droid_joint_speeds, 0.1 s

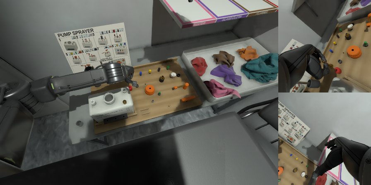R joints -17 133 33 104 109 -57 40, 518 -272 524, 0 0 -100, 100 0 0, 81, tips 13 -10 103, 18 89 104, 3 89 105, -11 90 102, -24 88 86. L joints 68 21 -91 107 33 -64 62, 474 -66 180, 4 -3 -100, -83 55 -5, 0, tips 15 -29 90, 16 -44 92, 6 -37 56, -8 -35 50, -18 -34 46. Torso joints 850. Base. Head -15 61. Camera 117 -18 682, 46 -13 -88, -26 -97 0

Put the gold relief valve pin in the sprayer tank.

[0.00, 0.00, 0.00, 0.00, 0.00, 0.00, 0.00, 0.00, 0.000, 0.000, 0.000, 0.000, 0.000, 0.000, 0.000, 0.000, 0.000, 0.000, 0.000, 0.000, 0.000, 0.000, 0.000, 0.21, 0.56, -0.03, 0.57, 0.50, 0.47, -0.80, 0.99, 0.000, 0.000, 0.000, 0.000, 0.000, 0.000, 0.000, 0.000, 0.000, 0.000, 0.000, 0.000, 0.000, 0.000, 0.000, 0.000, 0.000, 0.000, 0.00, 0.00, 0.00]
